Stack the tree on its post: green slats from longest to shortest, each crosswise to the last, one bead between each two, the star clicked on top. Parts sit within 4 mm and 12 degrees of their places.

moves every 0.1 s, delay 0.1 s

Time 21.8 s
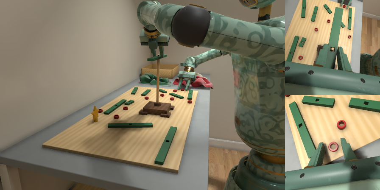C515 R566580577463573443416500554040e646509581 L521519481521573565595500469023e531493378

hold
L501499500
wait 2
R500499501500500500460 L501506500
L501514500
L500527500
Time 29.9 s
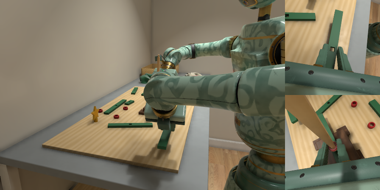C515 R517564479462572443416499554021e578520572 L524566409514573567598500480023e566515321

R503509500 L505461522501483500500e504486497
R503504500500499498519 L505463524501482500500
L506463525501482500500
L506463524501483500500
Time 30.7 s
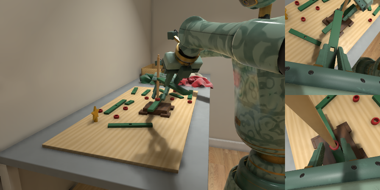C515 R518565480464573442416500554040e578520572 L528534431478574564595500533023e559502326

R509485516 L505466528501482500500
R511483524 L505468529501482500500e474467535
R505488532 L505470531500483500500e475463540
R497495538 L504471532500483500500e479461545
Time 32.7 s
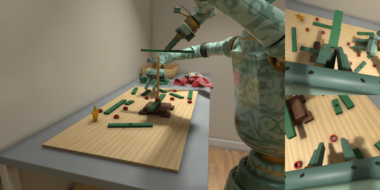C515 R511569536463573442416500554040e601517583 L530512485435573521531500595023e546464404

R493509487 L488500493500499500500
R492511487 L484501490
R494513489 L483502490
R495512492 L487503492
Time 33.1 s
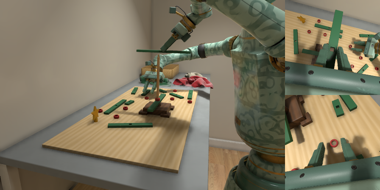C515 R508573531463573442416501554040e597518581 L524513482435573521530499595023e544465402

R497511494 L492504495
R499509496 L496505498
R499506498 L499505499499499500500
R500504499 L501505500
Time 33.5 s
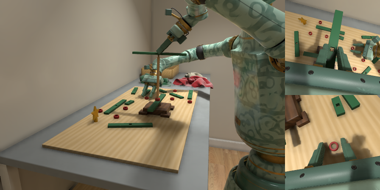C515 R506578529463573442416501554040e594521580 L520515481435573520529500596023e542467399

R500502500 L501505500500500500500
R500501500 L501505500
L501504499
L501504500
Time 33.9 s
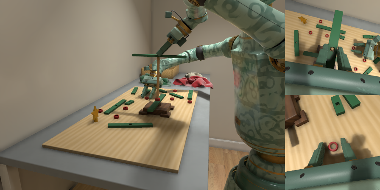C515 R506579529463573442416500554040e594521580 L520517481435573520529500596023e542468399

R501499500 L501505500
hold
hold
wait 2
R501499500501500500460 L501505499
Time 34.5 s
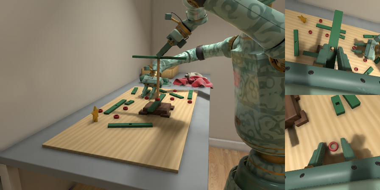C515 R506579529463573442416500554040e594521580 L520519481435573520529500596023e541468400

L501512499
R500500500 L501523500
L501534500
L500542500
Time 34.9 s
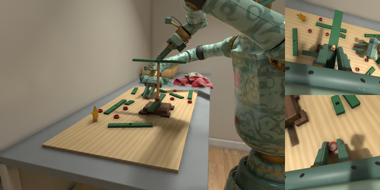C515 R506579529463574443416500554022e594521580 L520527481435573520529500596023e539473401

R501499499 L501548500
R501494498 L501549500
R502487497 L501548499
R504476492 L502544499e495522510
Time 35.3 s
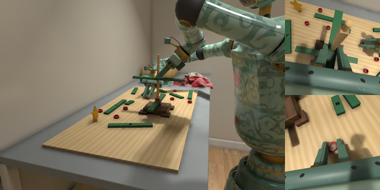C515 R506577529463574443416500554022e594520580 L520548481435573520529500596023e535485405

R505467487 L502537500e500511513
R507463481 L501526499e501505509
R508461478 L501515499e499506503
R508462476 L501507499
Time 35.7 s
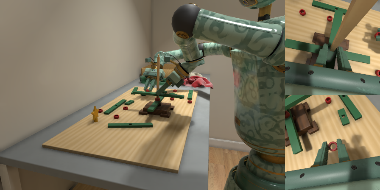C515 R508565523463574443416500554022e595516581 L520562481435573520529500596023e535488409

R509462476 L501503499500500500517
R509462475
R509462475 L501499500
R509463475e492486497
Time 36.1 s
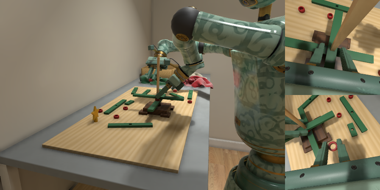C515 R512546511463574443416500555022e593511581 L520564481435573520529500596040e534490409

R509463474e490485496 L501498500
R510463474e487486494 L505494498
R510464474e487487494 L510489496
R509464474e486483492 L513486493500502500500
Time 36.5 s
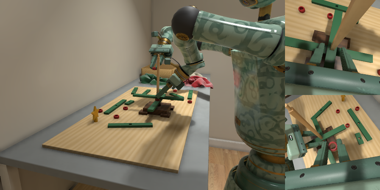C515 R516530500463574443416500555022e588504579 L522562480435573520529500596040e535488409

R510464473e485483491 L513486489500504500500
R509468475e485484490 L503490478500506500500
R508473477 L491494467500509500500
R505482483 L483496460500511500500
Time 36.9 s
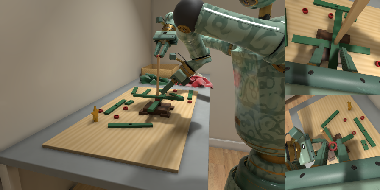C515 R520515489463573443416500555022e582497574 L525557473436573525536500593040e534484397

R504491489 L481497456499512500500
L480498456499512499500
R501499499 L479498457500512499500e513504431
L479498457500512500500e519505435
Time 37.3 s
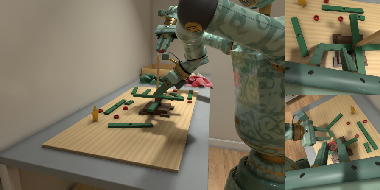C515 R521512485463573443416500554022e580495573 L517556456441573535551500586040e534485373

L478498456500512500500e525505437
L478498457500512500500e528504446
L478498457500513500500e529507452
L479500458499512500500e527515459
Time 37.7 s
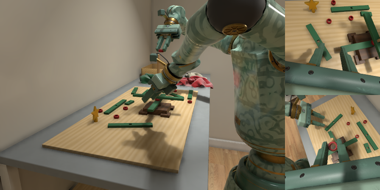C515 R521511485463573443416500554022e580495573 L507555437449573545566500575040e544487346

L479499462500511500500e525518465
L485498473500508500500e517515478
L491498482500505500500
L497499492
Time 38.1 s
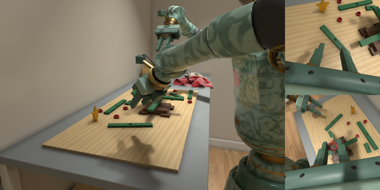C515 R521512485463573443416500554022e580495573 L498555421457573553577499563040e555493331

L499500498
hold
hold
hold
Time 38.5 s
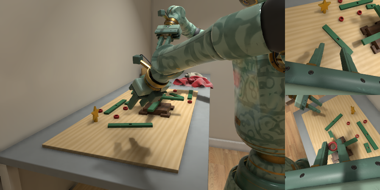C515 R521512485463573443416500554022e580495573 L497555419458573554579499562040e556494330

hold
L501500501
hold
hold
L501500500500501500500
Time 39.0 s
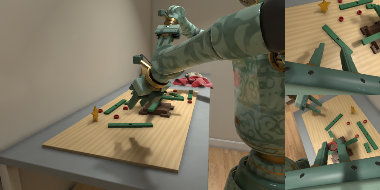C515 R521512485463573443416500554022e580495573 L497555420458573554579499562040e555494330

hold
hold
R498500496
R496501492
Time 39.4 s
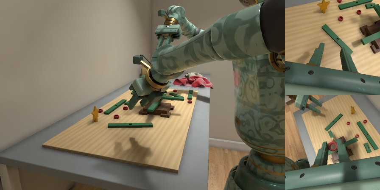C515 R521512484463573443416500554022e579495572 L497555420459573554579499561040e555494330

R494501490
R494501490
R496503492
R498504495
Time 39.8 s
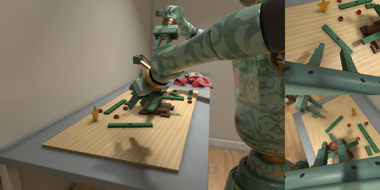C515 R519513480463573443416500554022e576495570 L497555419459573554579499561040e555494330

R499504498
R500505499
R501506500
R501505500
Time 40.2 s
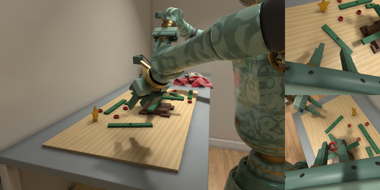C515 R518515479463573443416500554022e575496570 L497555420459573554579499561040e556494330

R501504500
R501504500
R501504500
R501503500
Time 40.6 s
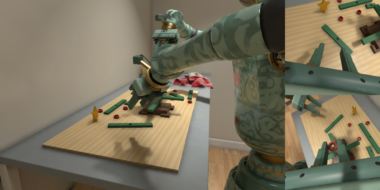C515 R518517479463573443416500554022e575497570 L497555420459573554579499561040e555494330

R500502500
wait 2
R501499500
R501500500
R501504500
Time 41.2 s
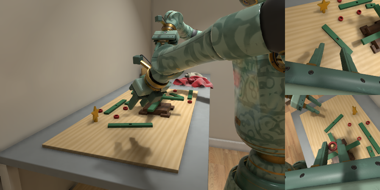C515 R518518479463573443416500554022e575497570 L497555420459573554579499561040e555494330

R501511500
R501522500
R501531500
R501539500
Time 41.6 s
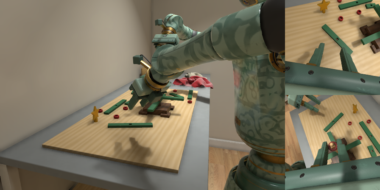C515 R518526479463573443416500554022e576502571 L497555420459573554579499561040e555494330

R502545500
R502547500
R502546500e502518501
R501541499
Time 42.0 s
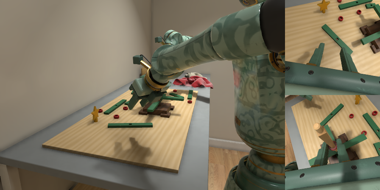C515 R518543480463573443416500554021e577509572 L497555420459573554579499561040e556494330

R501535499
R502525500
R502515500
R502507500500500500500
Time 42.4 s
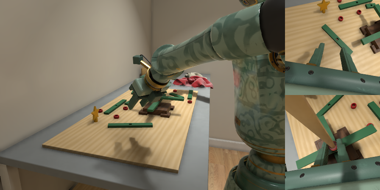C515 R518558480463573443416500554021e577516572 L497555420459573554579499561040e555494330

R502503499500500500519
hold
hold
hold
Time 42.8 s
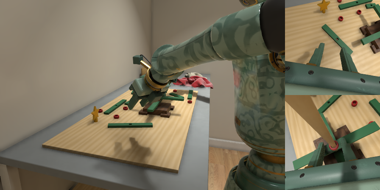C515 R518561479463573443416500554040e577517572 L497555419459573554579499561040e555494330

hold
hold
R501498501
R503493505
R506488511
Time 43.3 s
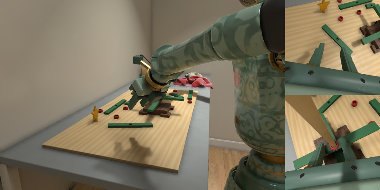C515 R519560480463573443416500555040e578516573 L497555419459573554579499561040e555494330

R507485519500499500500
R504484527500497500500
R492489535500496500500
R479494540500495500500
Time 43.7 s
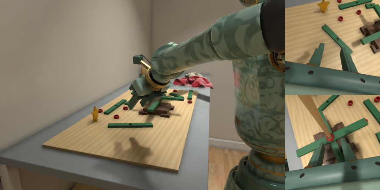C515 R519554492464573442414499552040e587513578 L497555420459573554579499561040e556494330

R469500539500494500500
R463505534500494500500
R457510523500494500500
R453514512501494500500
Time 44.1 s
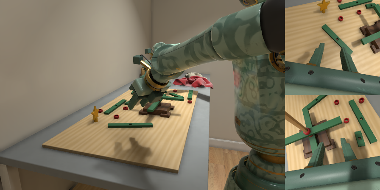C515 R506555506470573439410500544040e586514577 L497555420459573554579499561040e556494330

R451517503501494500500
R451519497501494501500e458507466
R453520492501495501500e458507460
R456519490501495501500e460508455
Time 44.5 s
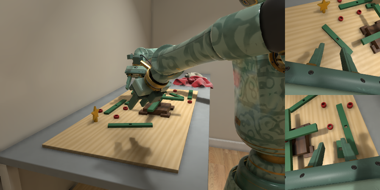C515 R482563506477573435406501534040e564518561 L497555420459573554579499561040e555494330

R467515491501496501500
R480510493501498501500
R491504497
hold
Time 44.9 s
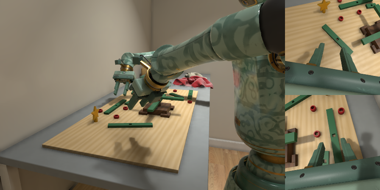C515 R472568504480573434405501530040e555520549 L497555420459573554579499561040e555494330

hold
hold
R497505491
R495510483
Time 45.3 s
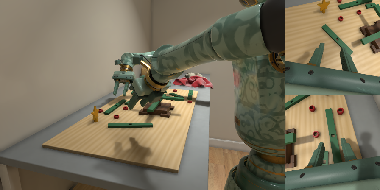C515 R471568503479573435405500530040e555520548 L497555420459573554579499561040e556494330

R495513482
R496513486
R498512490
R498511493
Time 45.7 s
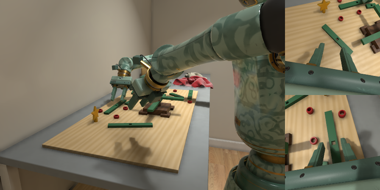C515 R469575496480573435405500530040e552524541 L497555420459573554579499561040e555494330

R499509495
R500507498
R500504499
R500502499
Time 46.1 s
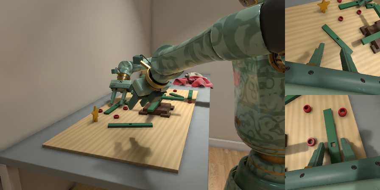C515 R469578495479573435405500530040e551526539 L497555420459573554579499561040e555494330

hold
hold
hold
R501500501500500500460 L498500502500501501500
L493500504500503501500
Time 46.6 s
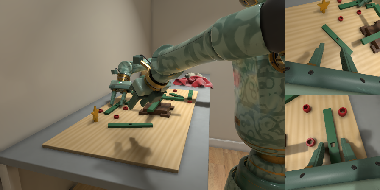C515 R469579494479573435405500530040e551526539 L497555420459573555580500561040e555494330

L487502509499507500500
R500499500 L481504513499510500500
L476505515500512500500
L474505517500513500500
